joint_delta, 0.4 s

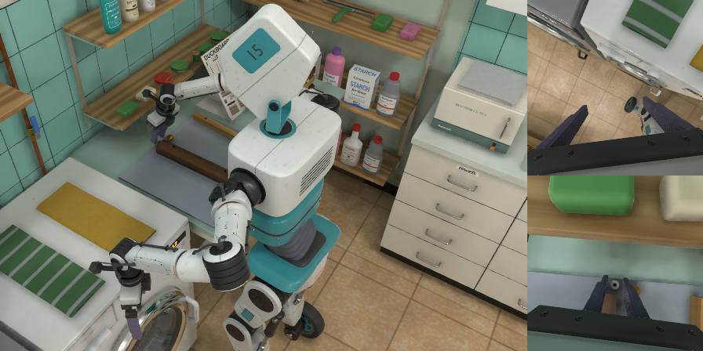R joints 86 8 -114 42 -86 56 38, 689 -125 846, 31 1 -95, 0 -100 -1, 34. L joints 55 135 -79 130 100 -64 35, 149 517 947, 0 0 -100, 64 -77 -1, 128. Torso joints 389. Base. Camera -519 990 2254, 38 -60 -71, -82 -57 5

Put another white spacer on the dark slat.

R486489498479497494494500 B500500500
